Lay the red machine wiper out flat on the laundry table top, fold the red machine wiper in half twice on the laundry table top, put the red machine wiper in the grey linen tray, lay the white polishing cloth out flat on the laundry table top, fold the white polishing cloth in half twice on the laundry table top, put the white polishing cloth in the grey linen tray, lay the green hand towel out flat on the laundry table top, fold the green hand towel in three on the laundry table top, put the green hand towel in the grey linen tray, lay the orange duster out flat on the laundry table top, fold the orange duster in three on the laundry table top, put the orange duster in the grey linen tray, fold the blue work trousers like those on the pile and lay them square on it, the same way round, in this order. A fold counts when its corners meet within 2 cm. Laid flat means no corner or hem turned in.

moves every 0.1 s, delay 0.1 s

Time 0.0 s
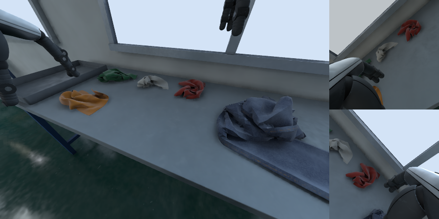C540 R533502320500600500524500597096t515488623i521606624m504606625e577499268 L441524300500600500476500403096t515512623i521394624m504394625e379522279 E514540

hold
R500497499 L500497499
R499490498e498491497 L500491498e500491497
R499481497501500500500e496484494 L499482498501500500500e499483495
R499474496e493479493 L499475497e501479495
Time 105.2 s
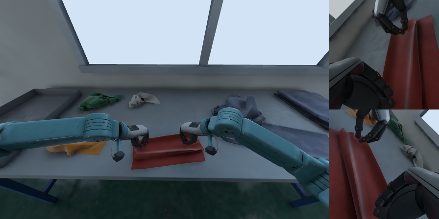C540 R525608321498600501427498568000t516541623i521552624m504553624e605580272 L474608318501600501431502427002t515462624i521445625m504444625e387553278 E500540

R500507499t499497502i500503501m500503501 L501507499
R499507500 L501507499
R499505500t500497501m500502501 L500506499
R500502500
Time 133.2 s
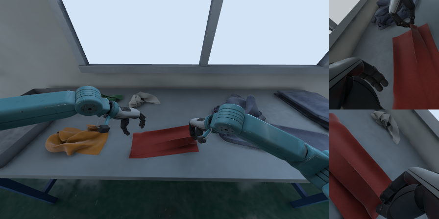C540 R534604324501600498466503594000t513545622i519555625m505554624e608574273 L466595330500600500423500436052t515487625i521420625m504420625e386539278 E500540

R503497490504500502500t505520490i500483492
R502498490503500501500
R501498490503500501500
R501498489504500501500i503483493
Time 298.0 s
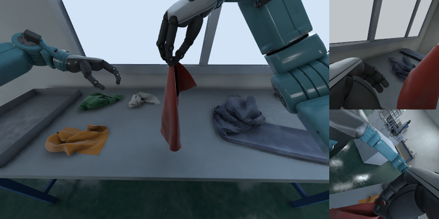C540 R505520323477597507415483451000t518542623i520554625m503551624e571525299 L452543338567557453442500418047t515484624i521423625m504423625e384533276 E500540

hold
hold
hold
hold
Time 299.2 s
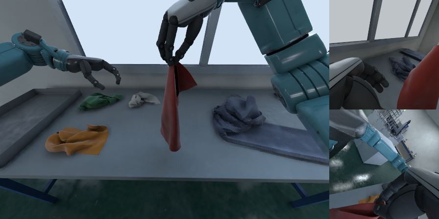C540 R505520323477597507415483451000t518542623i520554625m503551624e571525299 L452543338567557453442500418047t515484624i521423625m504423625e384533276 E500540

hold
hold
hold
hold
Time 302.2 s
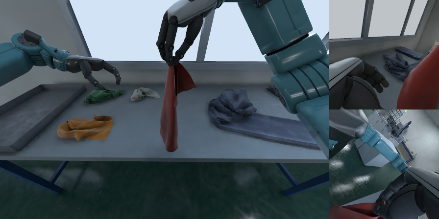C540 R505520323477597507415483451000t518542623i520554625m503551624e571525299 L452543338567557453442500418047t515484624i521423625m504423625e384533275 E500540

R502500492499507498500 L498503497503500501500
R504500483499513496500 L496507495505500503500
R505501479499516495500 L495508493506499503500
R504502479499516495500 L495508494506499503500
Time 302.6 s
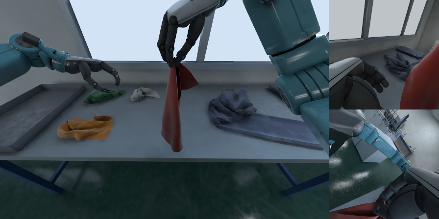C540 R506520319481598509409486461000t518542623i520554625m503551624e577526298 L451545337566561456442502418047t515484624i521423625m504423625e381534273 E500540

R504502480498516495500 L494508494506499503500
R505501480498516495500 L495508494507500504500
R505500480498517495500 L495509493507500503500
R504501480498517495500 L495509493506500503500
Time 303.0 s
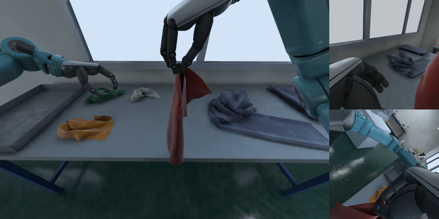C540 R508521310491599510401493485000t518542623i520554625m503551624e583524295 L448548335563568462443508418047t515484624i521423625m504423625e378535268 E500540

R504501481498516495500 L494509493506499503500
R504502482498516495500 L495509493506499504500
R505507485497517496500 L495510493507499503500
R506512490496517496500e512494493 L495511493507499503500
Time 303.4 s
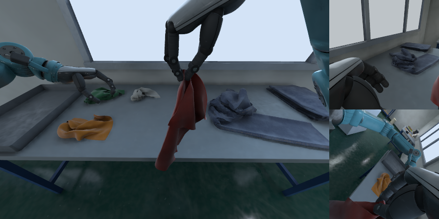C540 R510521303500600509400499506000t518543623i520554625m503550624e586521294 L446552332560573469443512418047t515484624i521423625m504423625e375536264 E500540

R505516493495517496500 L495511493507499503500
R504516492495518497500 L494511493507499504500
R505517492496518497500 L494512493507499504500
R505517493496518496500 L495512493507499503500
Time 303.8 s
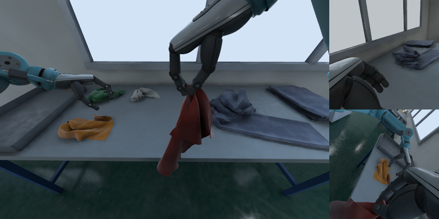C540 R513528299506600502405506531000t518543623i520555625m503550624e591520292 L444558330557579478444518419047t515484624i521423625m504423625e372537259 E500540

R505516493495518496500 L495511492508499503500
R504517493495517497500 L494511492508499504500
R503526495497514498500 L495513492508498504500
R501537499499510498500 L496515491508498503500
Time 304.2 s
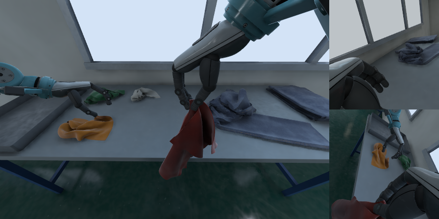C540 R515536296511599492418513556000t519543623i520555625m503550624e594521290 L441563327553584489444524421047t515484624i521423625m504423625e368539250 E500540

R500543502499508498500 L497515490508498503500
R500544503499508499500 L496515490508498504500
R500544503499508499500 L496515491508498504500
R500540503499507499500e504517501 L497513491507498503500
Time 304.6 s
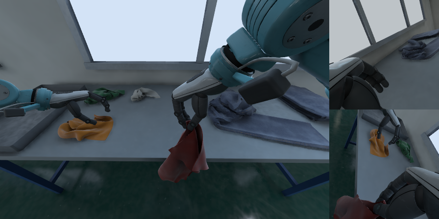C540 R515554296512599489426516566000t519543623i520555625m503550624e596529291 L439570323548588501446531422047t515484624i521423625m504423625e366540242 E500540

R499525502e503509501 L498508494504499502500
R500509501 L499503498
hold
R500499500
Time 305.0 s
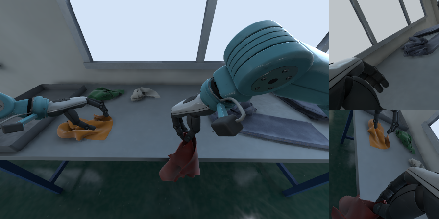C540 R515562296512598488430517569000t519543623i520555625m503550624e597531291 L438572321546589507446534423047t515484624i521423625m504423625e365541239 E500540

R499499500500501500500
R499500500
R500500500
hold
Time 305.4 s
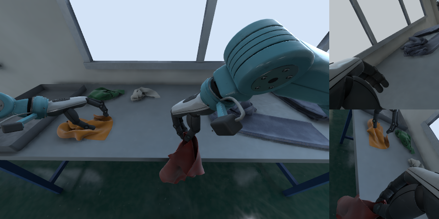C540 R515562296512599488430517570000t519543623i520555625m503550624e596530291 L438572321546589506446534423047t515484624i521423625m504423625e365541239 E500540

hold
hold
hold
hold
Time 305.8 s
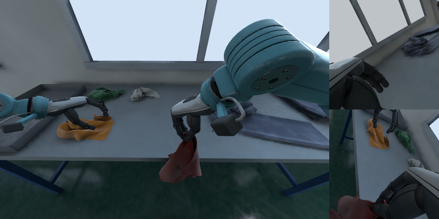C540 R515562296512599488430517570000t519543623i520555625m503550624e596530291 L438572321546589506446534423047t515484624i521423625m504423625e365541239 E500540

hold
hold
hold
hold
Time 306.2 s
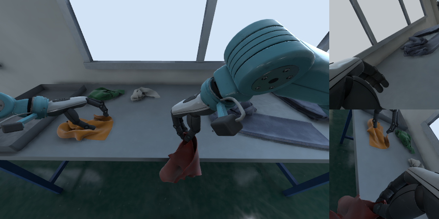C540 R515562296512599488430517570000t519543623i520555625m503550624e596530291 L438572321546589506446534423047t515484624i521423625m504423625e365541239 E500540

hold
hold
hold
R502514506500501500500
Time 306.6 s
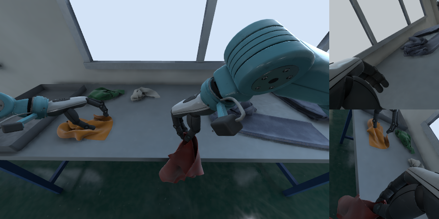C540 R515562296512599488430517570000t519543623i520555625m503550624e596530291 L438572321546589506446534423047t515484624i521423625m504423625e365541239 E500540

R503529512500502500500
R503536514500502500500
R503536513500502500500
R503536513500502500500
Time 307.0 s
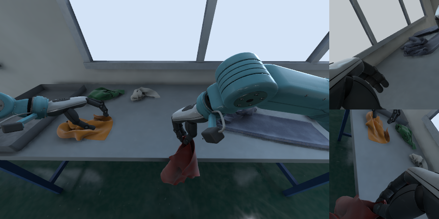C540 R516575301512598487432518571000t519543623i520555625m503550624e599539290 L438572321546589506446534423047t515484624i521423625m504423625e365541239 E500540

R503535514500502500500
R500529517501502501500
R496523521502502501500
R494520523502502501500
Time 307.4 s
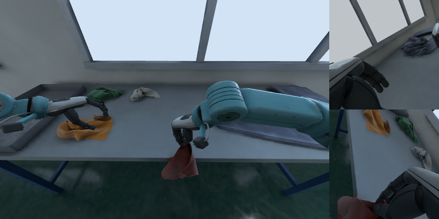C540 R516587307511599487434517573000t519543623i520555625m503550624e600546290 L438572321546589506446534423047t515484624i521423625m504423625e365541239 E500540

R493519523501502501500
R493518523501502501500e493508502
R492518523502502501500e492507503
R491514524503501502500e491506504
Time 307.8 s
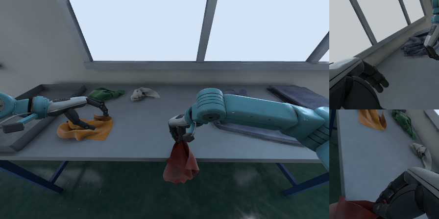C540 R513596319510599489436515576000t519543623i520555625m503550624e596551291 L438572322546589506446534423047t515484624i521423625m504423625e365541240 E500540

R490511525502501502500
R489508527502501502500
R489508526502501502500
R489508526503501502500
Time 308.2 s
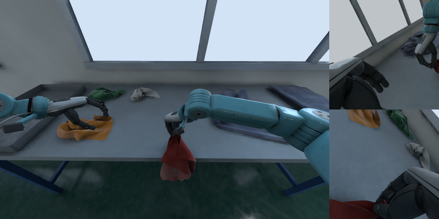C540 R509600328507599491437512577000t519543623i520555625m503550624e592553293 L438572321546589506446534423047t515484624i521423625m504423625e365541239 E500540

R490508526503502502500
R490508525
R489508525502501501500
R489506525503501502500
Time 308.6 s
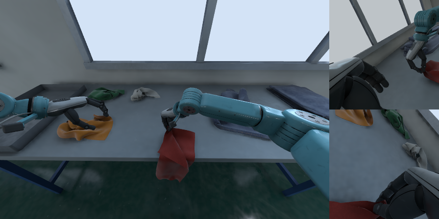C540 R504604341505600494438508578000t519543623i520555625m503550624e584556296 L438572321546589506446534423047t515484624i521423625m504423625e365541239 E500540

R490504524503502502500
R490503524503502502500
R489504524503501502500
R490504524504501502500e485499503
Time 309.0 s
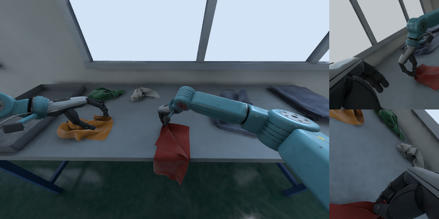C540 R499606351502600497440504580000t519543623i520555625m503549624e577557297 L438572321546589506446534423047t515484624i521423625m504423625e365541239 E500540

R492503524504501502500m501494497
R492502524503501502500
R491503524503501502500
R491503524503501502500i499482492
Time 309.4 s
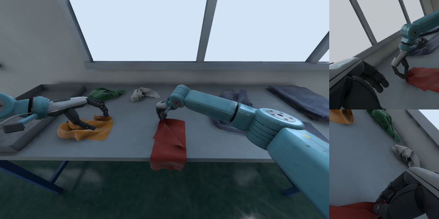C540 R496607360500600500440499580000t519543623i520555625m504549624e571557298 L438572321546589506446534423047t515484624i521423625m504423625e365541240 E500540

R491503524503502502500
R490504524503502502500
R490504522503501502500t498524489i492485493
R493502513
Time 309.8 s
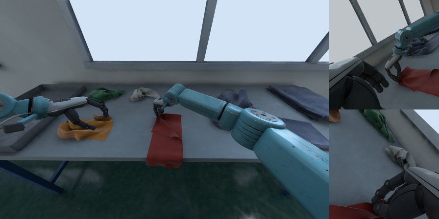C540 R491609371497600505442494581000t519543623i528552625m504547623e559558299 L438572321546589506446534423047t515484624i521423625m504423625e365541240 E500540

R498500505
R500500501i493483492m501495497
hold
hold
